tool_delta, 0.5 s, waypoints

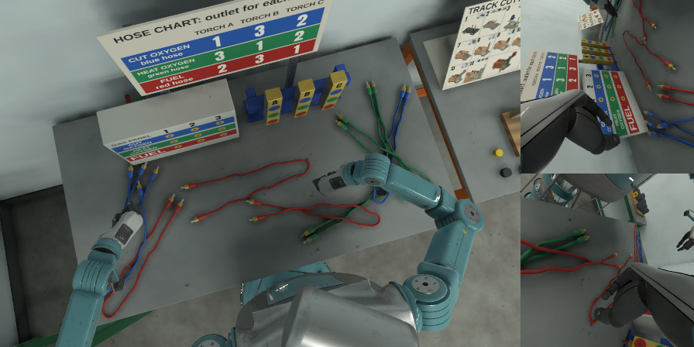R 206 1176 211, -6 92 39, -86 15 -48, 9, tips 15 29 124, 15 63 125, 6 44 74. L -354 1020 91, -44 77 46, -73 0 -69, 9, tips 15 -30 124, 15 -64 125, 6 -44 74. Base. Camera 1274, 0 98 19, 100 0 0

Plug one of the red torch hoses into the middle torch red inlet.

R496604487457485446501t500500500i500501500m500500500 L500500500t500500500i500500500m500500500 B500500500
